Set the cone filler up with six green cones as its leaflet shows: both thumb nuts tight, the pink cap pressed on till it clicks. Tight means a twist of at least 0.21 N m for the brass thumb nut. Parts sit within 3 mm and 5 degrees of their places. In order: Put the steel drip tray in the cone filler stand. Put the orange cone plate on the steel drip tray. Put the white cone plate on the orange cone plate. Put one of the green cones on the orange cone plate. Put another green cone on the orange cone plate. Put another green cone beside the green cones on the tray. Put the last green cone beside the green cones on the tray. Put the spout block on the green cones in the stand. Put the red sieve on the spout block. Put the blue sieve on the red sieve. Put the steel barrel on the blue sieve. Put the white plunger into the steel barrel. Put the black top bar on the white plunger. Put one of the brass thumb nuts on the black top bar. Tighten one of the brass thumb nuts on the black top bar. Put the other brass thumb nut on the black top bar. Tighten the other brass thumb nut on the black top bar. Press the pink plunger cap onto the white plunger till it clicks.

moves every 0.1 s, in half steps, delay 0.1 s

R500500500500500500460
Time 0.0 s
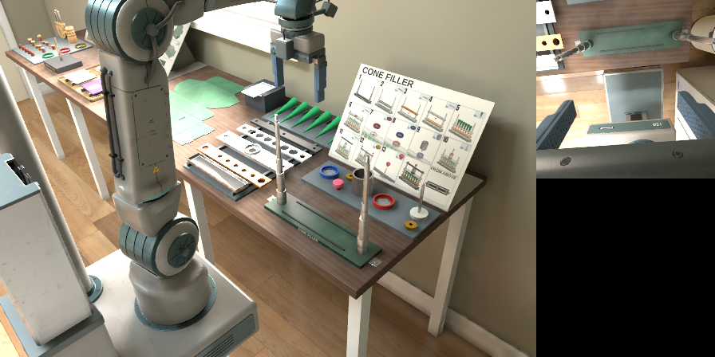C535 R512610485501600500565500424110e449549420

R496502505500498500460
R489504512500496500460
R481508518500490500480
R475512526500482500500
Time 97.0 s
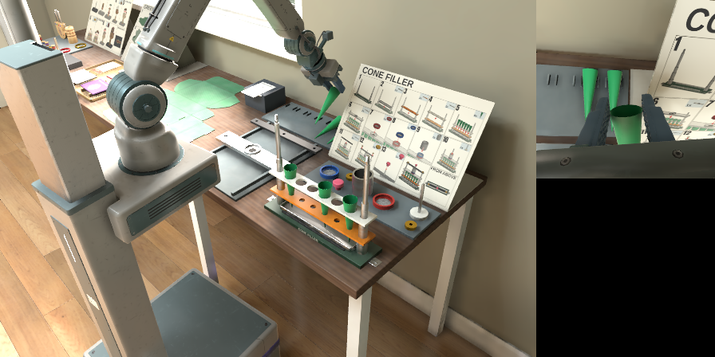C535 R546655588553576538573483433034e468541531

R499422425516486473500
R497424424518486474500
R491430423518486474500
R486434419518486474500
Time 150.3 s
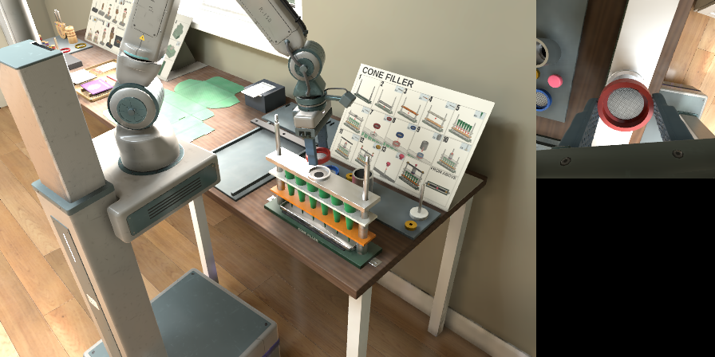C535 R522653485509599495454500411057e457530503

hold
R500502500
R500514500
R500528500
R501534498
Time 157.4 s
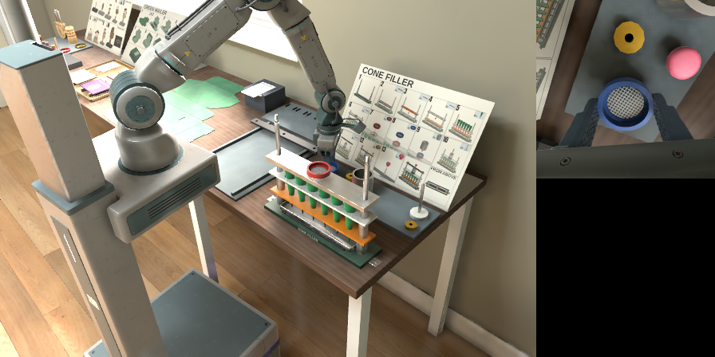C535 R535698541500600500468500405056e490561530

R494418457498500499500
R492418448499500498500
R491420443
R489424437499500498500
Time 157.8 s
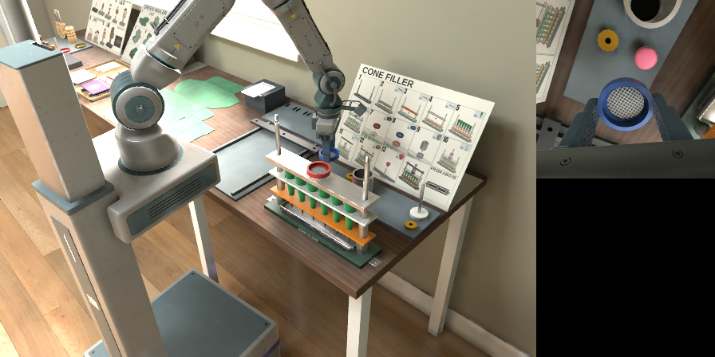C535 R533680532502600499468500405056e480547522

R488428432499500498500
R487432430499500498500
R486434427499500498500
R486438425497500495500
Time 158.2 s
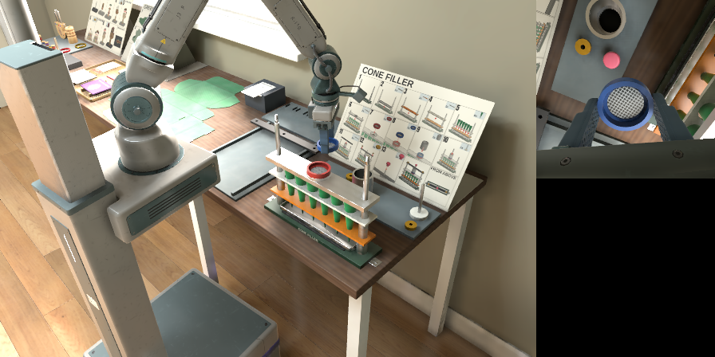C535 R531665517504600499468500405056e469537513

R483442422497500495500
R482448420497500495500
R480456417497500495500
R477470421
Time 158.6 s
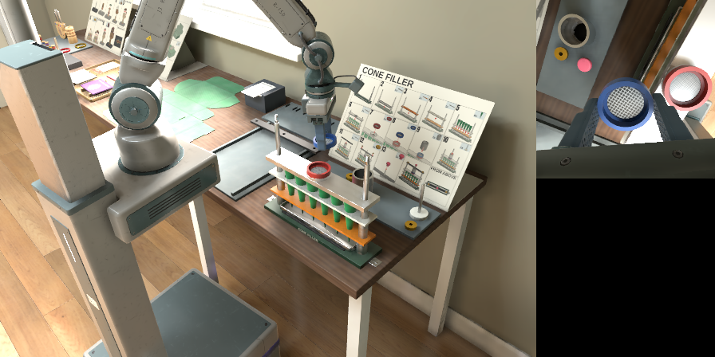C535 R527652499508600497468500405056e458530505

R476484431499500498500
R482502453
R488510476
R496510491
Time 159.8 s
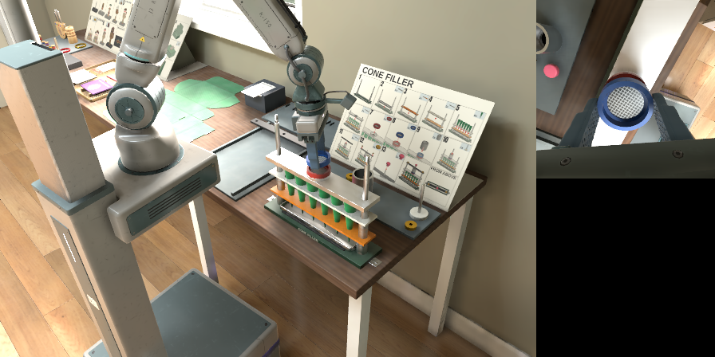C535 R522657485511599496468500405056e459531500

R499514502
R498508501501500502500
R498506501502500507500
R500506500502500513500
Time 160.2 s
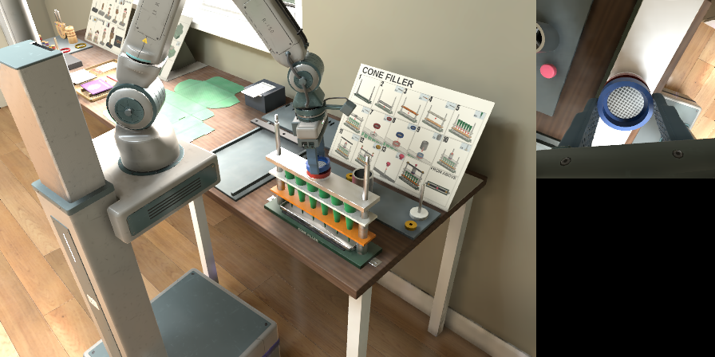C535 R522660486508600497468500405056e462532499

R502508499504500516500
R502506499504500509500
hold
R500502500500500500500
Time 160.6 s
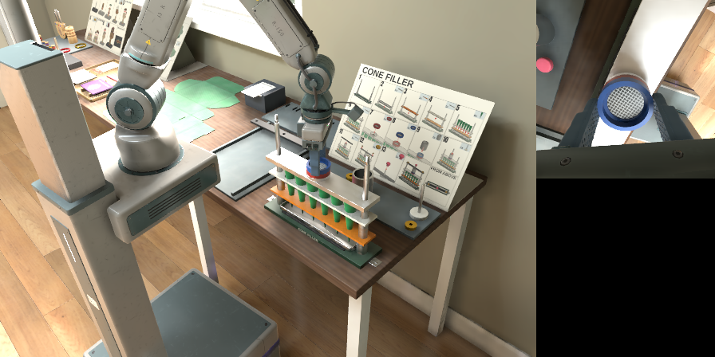C535 R522661486501600499468500405056e465534499

hold
R500502500500500500515
R500502500502500501513
hold
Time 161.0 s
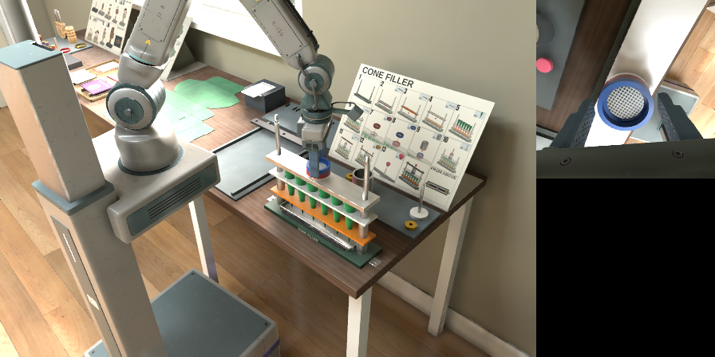C535 R522661486501600500468500405069e465534498

R501500498500500500500
hold
hold
R500488500
R499476502
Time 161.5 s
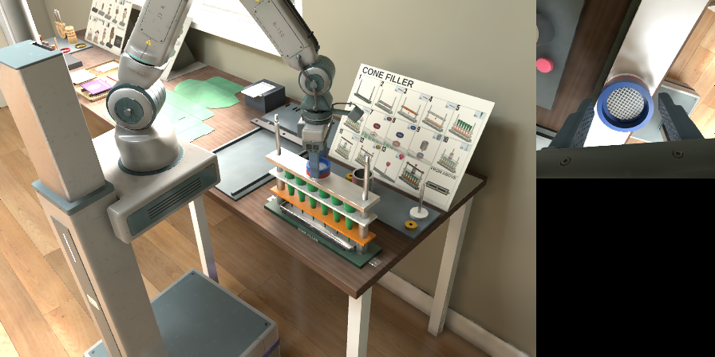C535 R522660485501600500468500405069e465534498

R510468509
R524464519500498500500
R545470540500494500500
R561484557500492500500
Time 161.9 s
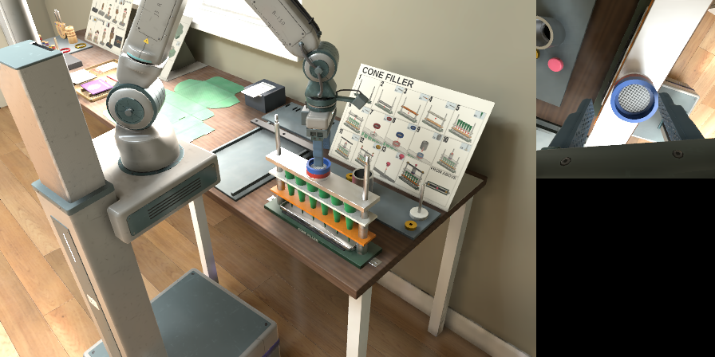C535 R527653490501600500470500405069e463533501

R570508568499492502500
R569530570499492502500
R566548567500494500500
R561560561501496498500
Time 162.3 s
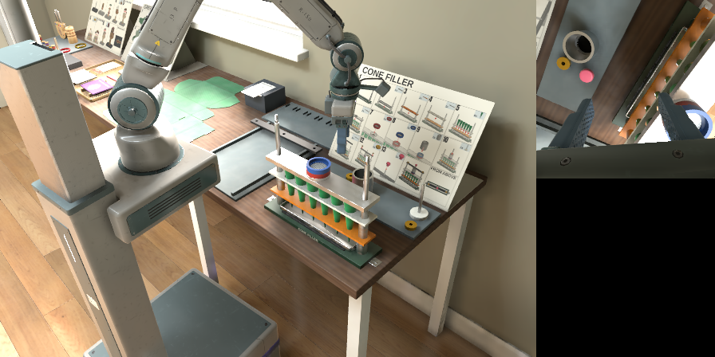C535 R542658505500600499475499403069e475541507

R554570557501496498500
R550576552501496498500
R540578541
R530574532
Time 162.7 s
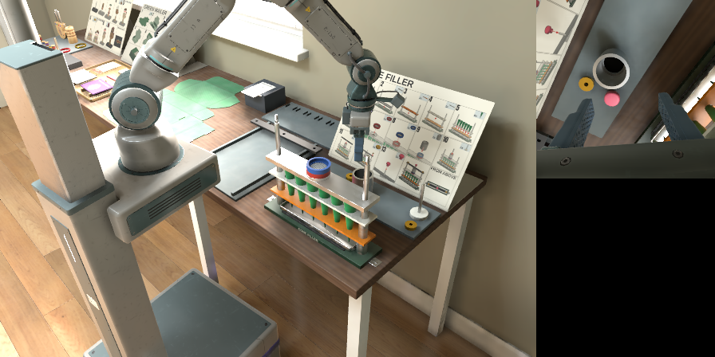C535 R553675516500600499478499402069e488554513

R518556518
R508536507
R504516501
hold
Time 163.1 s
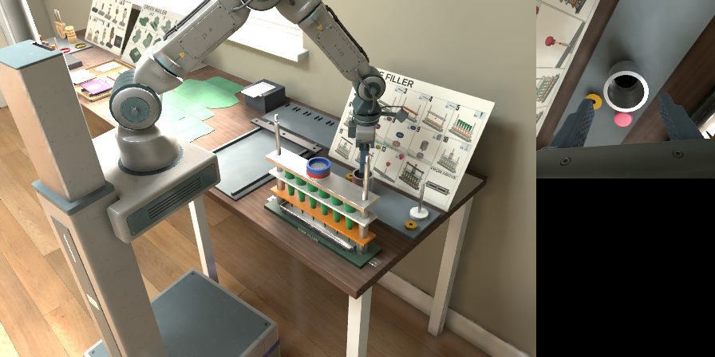C535 R556683519501600499478500403069e493560515

hold
hold
hold
R498512499
R498524501
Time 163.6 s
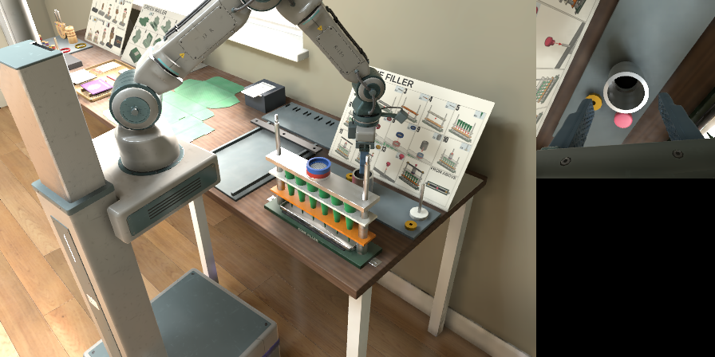C535 R556684519501600499478500403069e494561515

R499540502
R500550500
R498546499
R498532499
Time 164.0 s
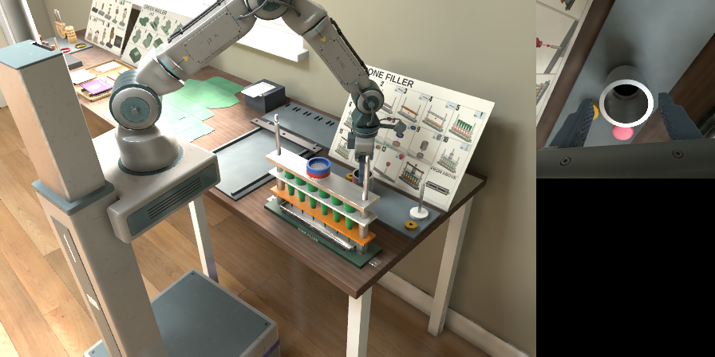C535 R555694519501600499478500403069e498567515

R500514500
R500504500
hold
hold
R500500500500500500460
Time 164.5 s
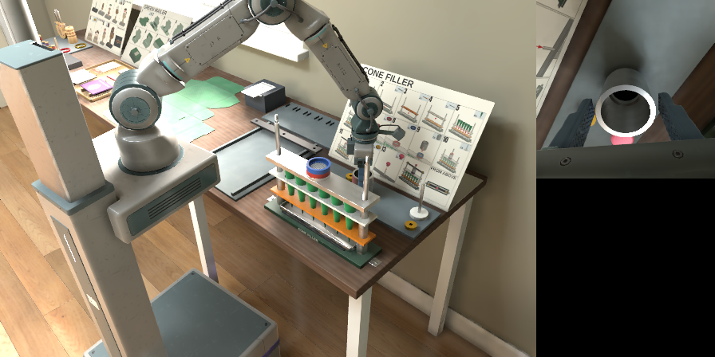C535 R555696519501600499478500403069e498568515

R500500500500500500460
R500500500500500500460
R500500500500498500490
R500500500500498500490
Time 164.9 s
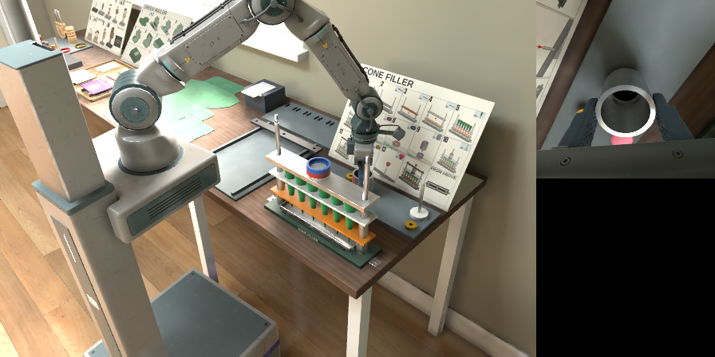C535 R555696519501600499478500402057e498568515

R500500500500500500490
hold
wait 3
R500486500
R498470499
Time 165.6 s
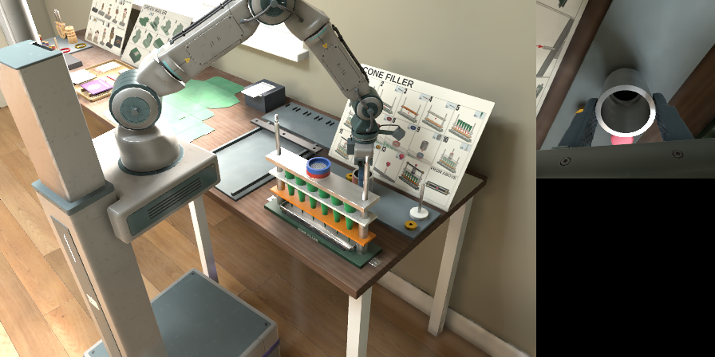C535 R555695519501600499478500402057e498567515

R495444496
R490422491
R483406480
R473404471500500500500e445430476
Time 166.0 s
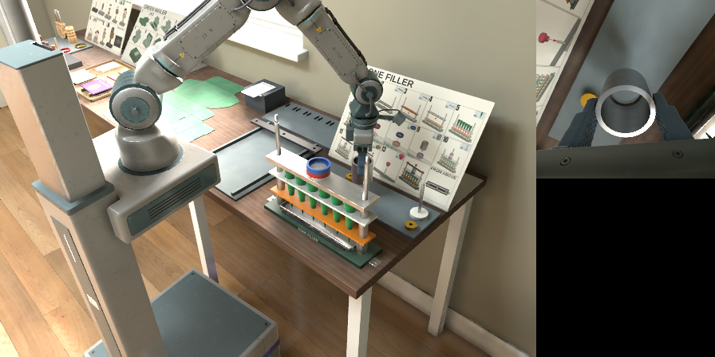C535 R553679517501600499478500402057e490556514

R466404465499500498500e439430472
R462408460
R458412459499500498500
R455418454499500498500
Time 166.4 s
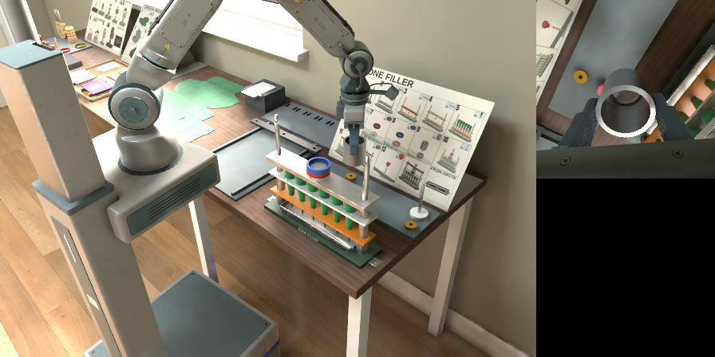C535 R545659508503600499478499402057e476541508

R452422451499500496500
R449426448
R443432444499500498500
R439440443499500496500
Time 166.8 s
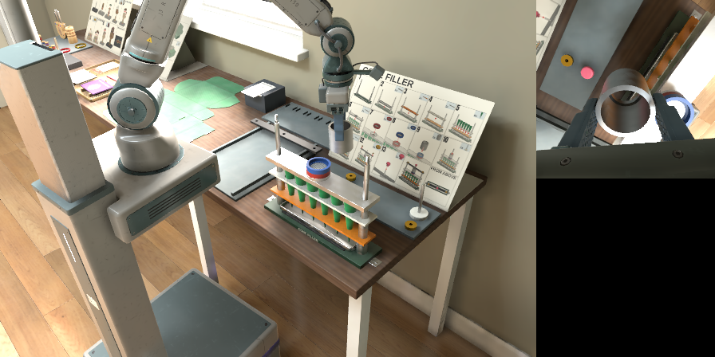C535 R534643497506600498478500402057e459530503

R438456447500500494500
R444474450499502496500
R462496466499502498500
R480510484
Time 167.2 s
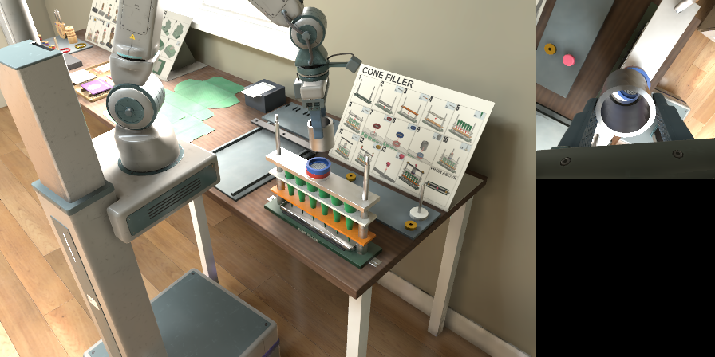C535 R522637487510599498478500402057e445525501

R492510493
hold
hold
hold
R501514502499498498500
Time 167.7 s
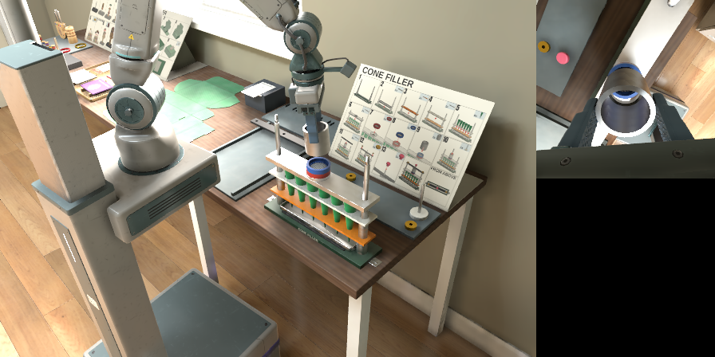C535 R521638486510599498478500403057e445525500

R501528502
R500534500
R500530500
R500522500
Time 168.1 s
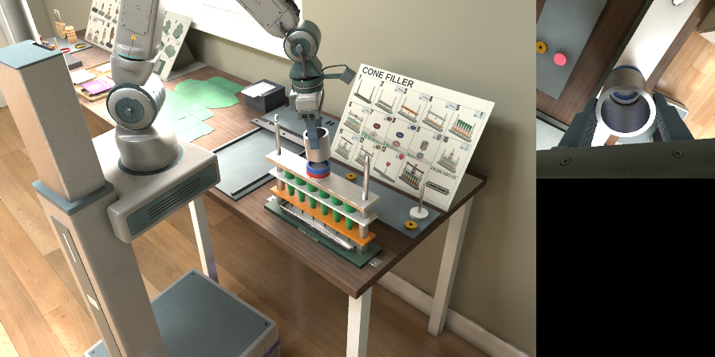C535 R521644486511599497479500402057e450526500

R500514500
R498508499501500504500
R498506499502500507500
R504506499503500511500
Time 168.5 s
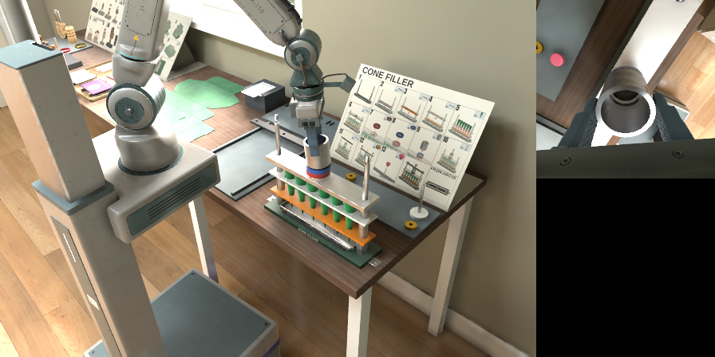C535 R521647486509600498479500402057e452527500

R507506498504500516500
R506504500503500511500
hold
hold
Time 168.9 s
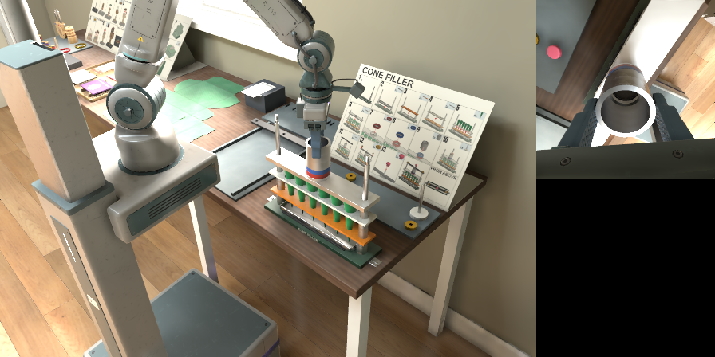C535 R522648486501600500478500402057e457529499

R498502499500500500514
R500502500500500500511
hold
hold
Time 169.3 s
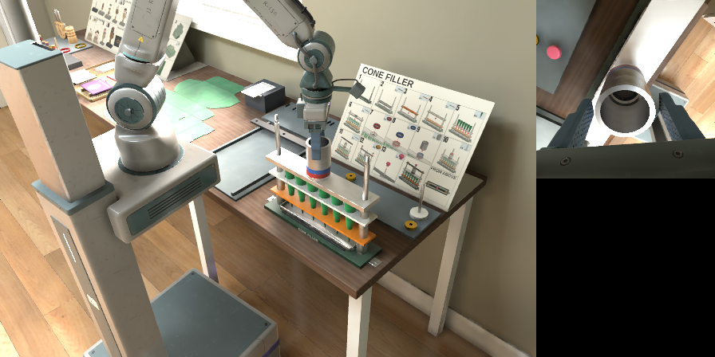C535 R522648486501600500479500402068e457529499

hold
hold
R500488500
R500476500
R502472501
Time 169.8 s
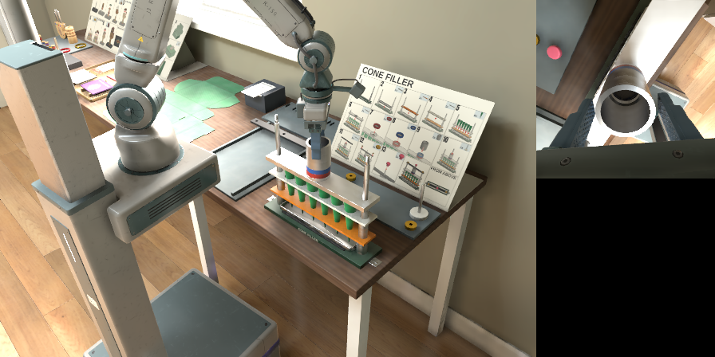C535 R522647486501600500479500402068e455529500

R508474502
R528478504499496502500
R553486505499494502500
R577500508500492500500
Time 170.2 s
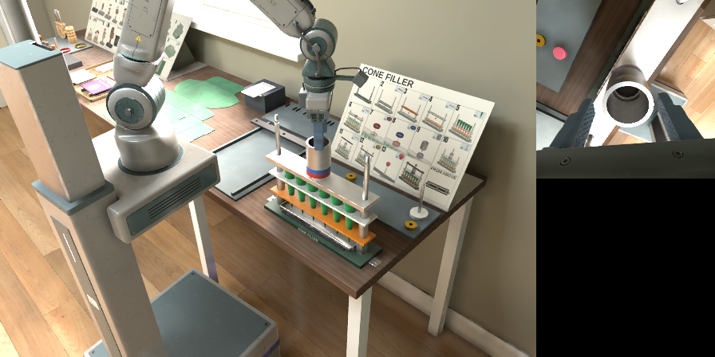C535 R526641486501600499480500402068e457530500

R591512510500492500500
R596524507500492500500
R598534506500494500500
R596540505501496498500
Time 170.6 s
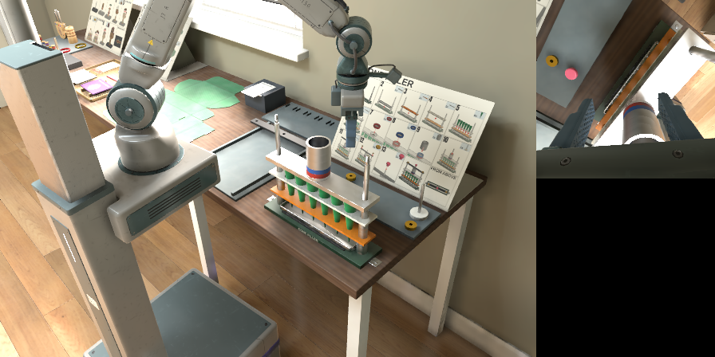C535 R546645488500600499486499401068e474540500

R594542506501496498500
R592546506501496498500
R591550508500496500500
R590556507
